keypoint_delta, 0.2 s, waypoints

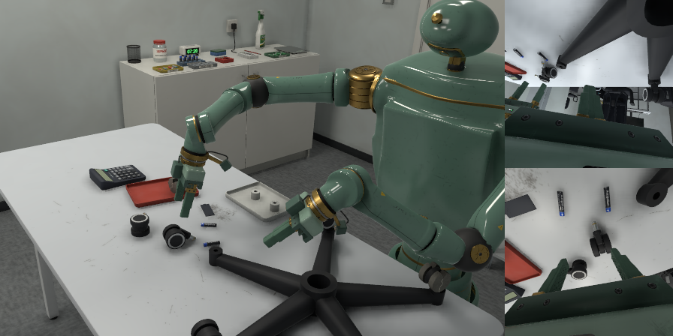R -162 598 1072, -24 97 -7, 30 0 -95, 78. L 58 567 868, -75 67 1, -1 0 -100, 0. Base. Camera 698, 1 42 91, 100 -3 0

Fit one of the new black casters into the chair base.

R503507480489500489506500496 L500500500
